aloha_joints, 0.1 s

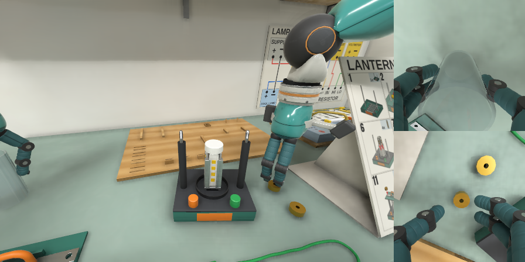R joints 91 71 -101 112 90 -62 -66, 408 -262 868, 0 0 -100, -56 83 0, 38, tips 0 -28 146, 12 27 147, -12 27 147. L joints 84 58 -87 80 -85 72 -3, 529 275 871, 0 0 -100, 76 -65 0, 51, tips 0 34 145, 12 -34 147, -12 -34 147. Torso joints 486. Base. Head -16 24. Camera 197 -25 1078, 88 -25 -41, -27 -96 0
[1.465, 1.020, -1.518, 1.391, -1.481, 1.257, -0.044, 0.40, 0.000, 0.034, 0.145, 0.012, -0.034, 0.147, -0.012, -0.034, 0.147, 1.586, 1.245, -1.761, 1.958, 1.568, -1.080, -1.145, 0.30, 0.000, -0.028, 0.146, 0.012, 0.027, 0.147, -0.012, 0.027, 0.147, 0.486, 0.000, 0.000, 0.000, -0.278, 0.419]

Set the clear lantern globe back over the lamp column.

[1.469, 1.023, -1.516, 1.394, -1.479, 1.262, -0.044, 0.28, 0.000, 0.017, 0.141, 0.012, -0.021, 0.144, -0.012, -0.020, 0.144, 1.586, 1.246, -1.761, 1.958, 1.568, -1.080, -1.145, 0.30, 0.000, -0.029, 0.146, 0.012, 0.027, 0.147, -0.012, 0.027, 0.147, 0.486, 0.000, 0.000, 0.000, -0.277, 0.418]
